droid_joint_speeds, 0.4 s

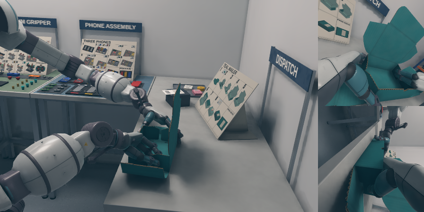R joints 41 36 -43 112 18 -41 -39, 726 -80 888, 81 -15 -57, 21 98 4, 0, tips 19 47 152, 28 66 154, 7 64 154. L joints 55 49 -56 89 114 -28 8, 724 123 879, -15 -85 -50, -99 16 1, 119, tips 20 20 149, 32 -167 131, 5 -162 148. Torso joints 514. Base. Camera 706 -994 1447, 2 93 -36, 100 -1 4

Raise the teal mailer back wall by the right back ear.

[0.00, 0.00, 0.00, 0.00, 0.00, 0.00, 0.00, 1.00, -0.010, -0.060, 0.022, -0.001, 0.038, 0.015, 0.000, 0.025, 0.011, 0.00, 0.00, 0.00, 0.00, 0.00, 0.00, 0.00, 0.00, 0.000, 0.000, 0.000, 0.000, 0.000, 0.000, 0.000, 0.000, 0.000, 0.000, 0.000, 0.000, 0.000]
